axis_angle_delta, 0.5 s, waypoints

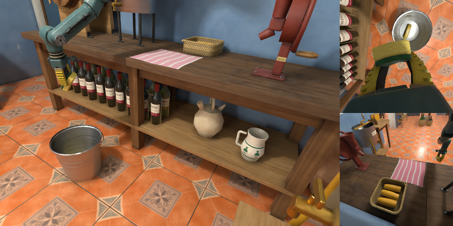R 11 -287 585, -11 9 -99, 90 -41 -14, 44. Base. Camera 1064 -292 980, -73 45 -51, 49 87 7

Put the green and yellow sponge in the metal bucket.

position: 7.0 -0.6 -6.2; rotation: -0.16 -0.28 0.95 24.8; gripper: 4.1
base: 0.0 0.0 0.0
